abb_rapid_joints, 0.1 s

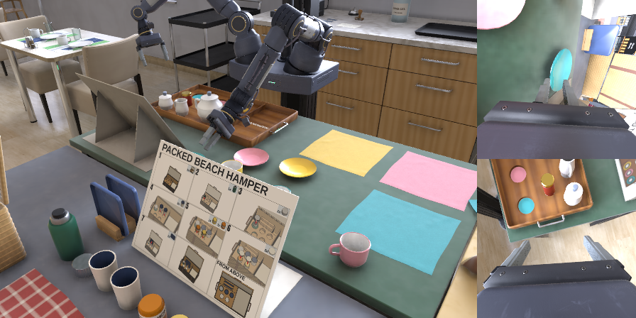R joints 61 29 21 85 -4 68 -121, 386 -472 184, 7 43 -90, 98 -18 0, 109. L joints 4 69 4 88 10 -34 56, 689 127 51, 83 -10 -54, 54 -8 84, 25. Torso joints 576. Base. Camera 1545 1008 711, -66 -56 -51, -63 77 -3
T_ROB_R: MoveAbsJ [60.9,28.8,21.1,84.9,-3.6,68.3,-121.5], vmax, fine, tool0;
T_ROB_R: g_MoveTo 108.8;
T_ROB_L: MoveAbsJ [3.6,68.6,4.2,87.6,9.9,-33.7,56.1], vmax, fine, tool0;
T_ROB_L: g_MoveTo 25.1;
Set_torso [576.0];
Set_base [0.0,0.0,0.0];

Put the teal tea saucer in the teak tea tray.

T_ROB_L: MoveAbsJ [4.2,70.3,4.4,85.8,9.1,-33.6,56.3], vmax, fine, tool0;
Set_base [0.1,0.1,0.0];
